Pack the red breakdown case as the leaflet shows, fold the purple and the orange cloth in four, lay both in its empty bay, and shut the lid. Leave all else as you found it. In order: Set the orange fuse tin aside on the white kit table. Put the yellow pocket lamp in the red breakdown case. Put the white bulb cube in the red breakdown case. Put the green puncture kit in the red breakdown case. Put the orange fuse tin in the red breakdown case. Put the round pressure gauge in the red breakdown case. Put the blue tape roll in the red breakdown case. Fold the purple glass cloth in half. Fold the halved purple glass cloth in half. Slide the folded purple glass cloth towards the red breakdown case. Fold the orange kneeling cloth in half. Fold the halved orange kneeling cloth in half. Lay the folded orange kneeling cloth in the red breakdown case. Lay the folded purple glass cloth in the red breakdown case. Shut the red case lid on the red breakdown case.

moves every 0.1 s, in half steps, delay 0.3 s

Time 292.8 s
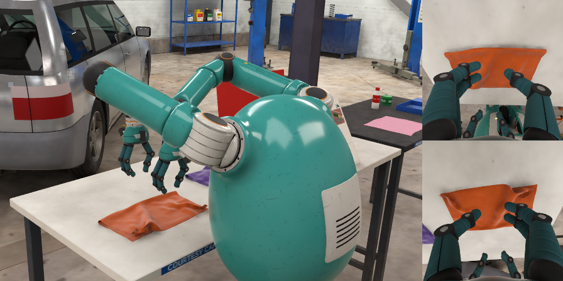C518 R473646592492599505429498430040t500471646i512528647m488528647e514565651 L444646621505599491572502569040t500529646i512472647m488472646e433560557

hold
hold
R497504500 L499504499
R498524504500498500500 L506524492500498500500
R498548510500496500500 L512548486500496500500
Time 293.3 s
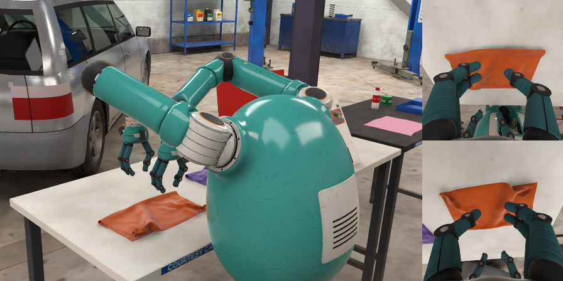C518 R472646592491599506428498430040t500471646i512528647m488528647e513565651 L444646622505600491573502569040t500529646i512472647m488472646e431560558

R497564511500494500500 L516564482500494500500
R495570512500494500500 L517570480500494500500
R495574512499494499500 L517572480500494500500
R497568511 L515568481500494500500
R498556507500498500500e494530497 L511556488
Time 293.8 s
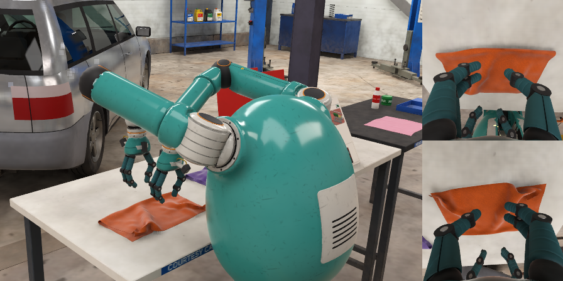C518 R472656594492599505431498428040t500471646i512528647m488528647e512571652 L447656619505599492570502571040t500529646i512472647m488472646e430564559

R497544503 L506546495500498500500
R499538501 L501540499
R501534501 L501536499
R500518500 L500520500
hold
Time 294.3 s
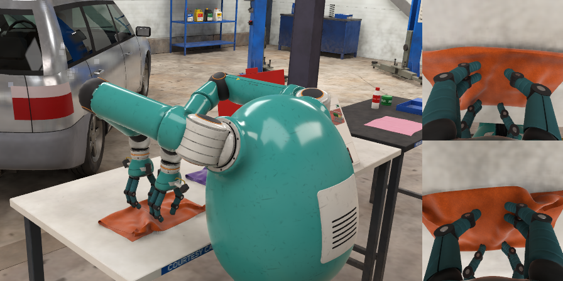C518 R470672596492600505432498426040t500471646i512528647m488528647e510581652 L449672615506599492568502574040t500529646i512472647m488472646e429572561

L500510500
R501508501
R501508501500498500500
Rt500501500i500501501
R501508501500500500500t500504500i500497501m500496500 Lt500497500i500504500m500504500
Rt500505500i500496501m500495500 Lt500496500
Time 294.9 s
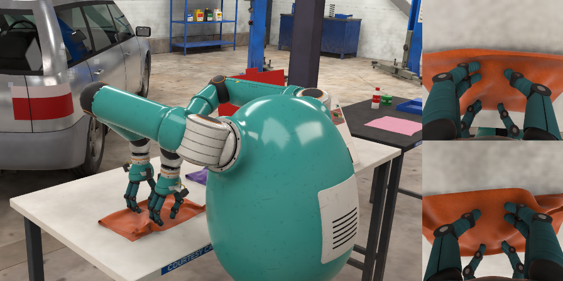C518 R470675596492600505432498426040t500470645i512528646m488528647e510584651 L450675615505600492568502574040t500529645i512471646m488472646e429575562

Rm500495500 Lm500504500
Rt500504500i500496500m500495500 L499508499t500496500m500504500
R501508501t500504500i500496500m500495500 Lt500496500i500503501m500504500e503498503
Rt500504500m500495500 Li500503501m500504500
Rt500504501i500496501m500495500 L499508499t500496500i500498501m500504500
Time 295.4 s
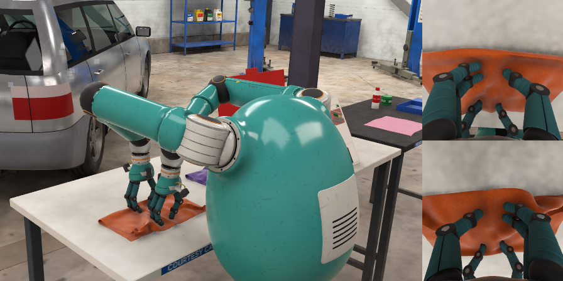C518 R470675596491600504433497426033t500474645i512526646m488523647e510584652 L450675615506600492568502574034t500526645i512473646m488476646e429575562

Rt500504501m500495500 Lt500496501m500504501
Rt500504500i500497501m500495500 Lm500504501
Rt500505500i500496500m500495500 Lt500496501m500505500
Rt500505500i500496500m500495500 Lt500495500m500506500
Rt500505500i500496500m500495500 Lt500495500m500506500
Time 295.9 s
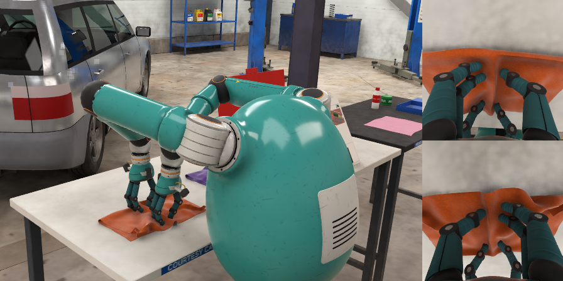C518 R470674596491600504433497426023t500479646i512522646m488517647e510584652 L450675616505600492568502574026t500520645i512473646m488481647e429574562

Rt500505500i500496501m500495500 Lt500495500m500506500
Rt500505500m500495500 Lt500496500m500506499
Ri500496501m500494500 Lt500496500m500507499
Rt500505500i500496500m500494499 Lt500496500m500507499
Rt500505500i500496500m500493499 Lt500496501
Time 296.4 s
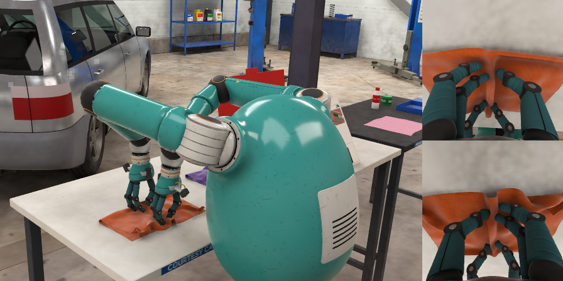C518 R470675596491600504433497426011t500486645i512518646m488510647e510584652 L450675616506600492568502574016t500514645i512473646m488488647e429574562

Rt500505500i500496500m500494499 Lt500496500m500506499
Rt500499500 Lt500496500m500502499
Rt500499500i500496501m500494499 Lt500495500
Ri500496500m500497498
Ri500496500m500498499 Lt500496498i500502500m500506498
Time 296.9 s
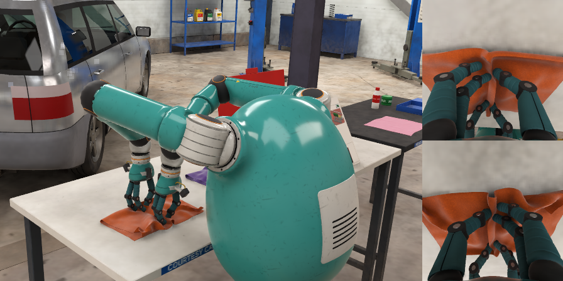C518 R470674596491600504433497426003t500490646i512515646m488506648e510584652 L450675616506600492568502573009t500508645i512474646m488491648e429574562

Rt500507497i500496499m500493497 Lt500486492i500512498m500516494
Rt500518491i500489495m500484492 Lt500477485i500520494m500524488
Rt500527484i500481491m500477487 Lt500474483i500521494m500526487
Rt500528483i500481491m500475486
Rt500526484
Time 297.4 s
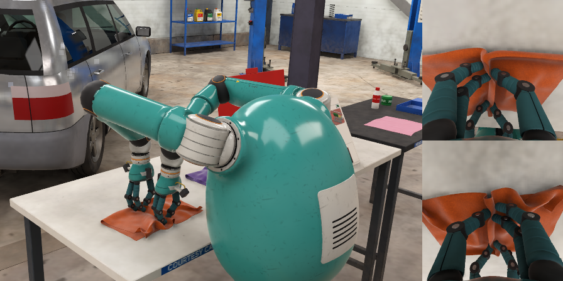C518 R470674596491599504433497426002t500489645i512512646m488505647e510584651 L450675615506600492568502574003t500505644i512478645m488491647e429574562

Ri500486493 Lt500475484m500526487
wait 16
R500480497 L496480498
R496452496 L492452497
R492424494 L489422497i500512495
R490410492e506442497 L486410494
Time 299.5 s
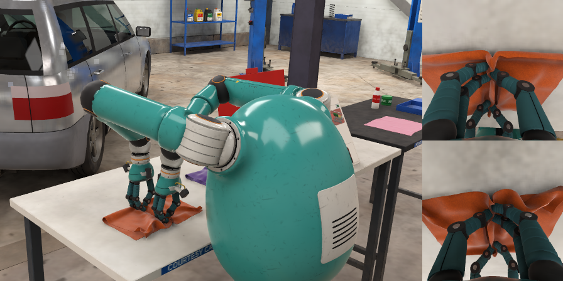C518 R470674596491599505433498426000t500492644i512506644m488504647e510584651 L450675615506599491568502573000t500503644i512485644m488491647e429574562

R485408489e503442492 L481406490
R478412485e499450484 L472410487
R466416480 L463412482
R455422474 L452418476
R446432467 L444428470e494466449
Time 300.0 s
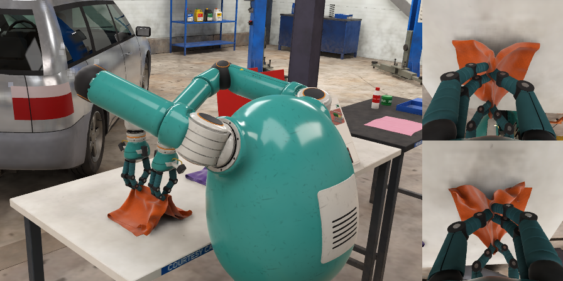C518 R467653594491599505433498426000t500492644i512506643m488504647e511572651 L446654613506600492568502574000t500503644i512485644m488491647e428563555

R442440466 L439434468
R451450469 L446446473
R462464475 L457460479
R478482488 L475476490
hold
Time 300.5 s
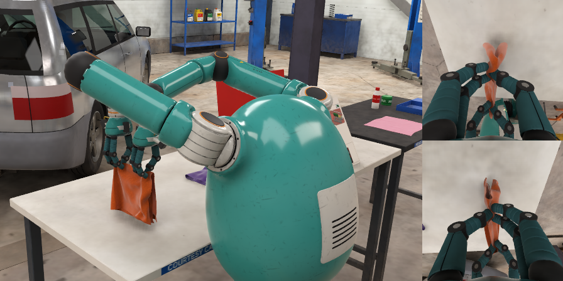C518 R454633586492600505433498426000t500492644i512506643m488504647e508563641 L433634606506600492568502574000t500503644i512485644m488491647e426553541

R501502499
hold
hold
hold
hold
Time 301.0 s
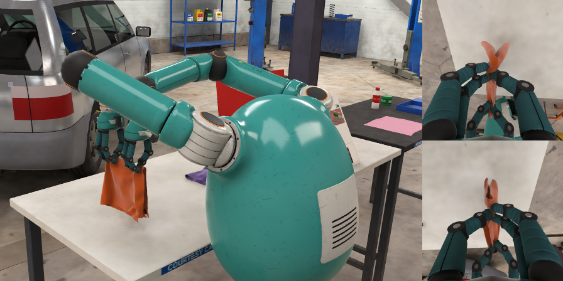C518 R450629584491600505433498426000t500492644i512506643m488504647e506562636 L429630603506599491568502574000t500503644i512485644m488491647e426552537

hold
hold
hold
hold
hold
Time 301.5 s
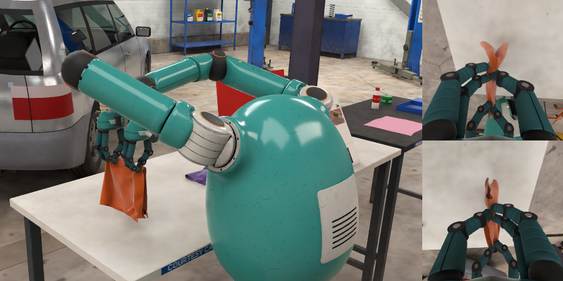C518 R450629584491600505433498426000t500492644i512506643m488504647e506562636 L429630603506599491568502574000t500503644i512485644m488491647e426552537

hold
hold
R514522512501500499500 L511518515504500499500
R526540525504500496500 L523536528506500497500
R536552537505500493500 L533548537506500495500
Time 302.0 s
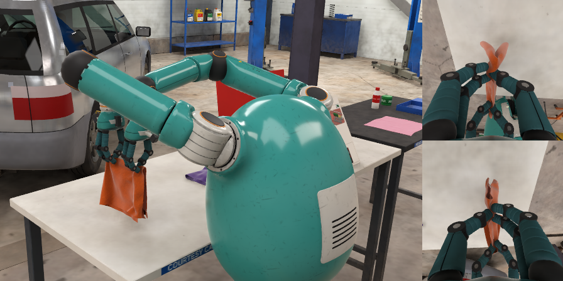C518 R450629584491600505433498426000t500492644i512506643m488504647e506562636 L429630603506599491568502574000t500503644i512485644m488491647e426552537

R542556543506500492500e511514530 L539552546507500493500
R546558545509500492500e514512530 L543554548507500493500
R547556546509502492500e515514532 L545550551509500492500
R548554548507502493500e517518533 L545548551509498492500
R548556548506500492500e517518533 L545552551510498493500
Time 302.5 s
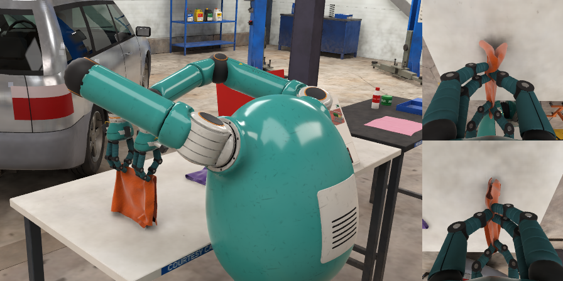C518 R458640593496599509433504426000t500492644i512506643m488504647e508565642 L437641612510599496568496573000t500503644i512485644m488491647e425557543

R548556548508500490500 L545550551510500493500
R548554548508500490500 L544550549509500492500
R550552549507500493500 L545548551507500493500
R551552551506500495500 L547548552506500495500e523534549
R554550554 L548544554
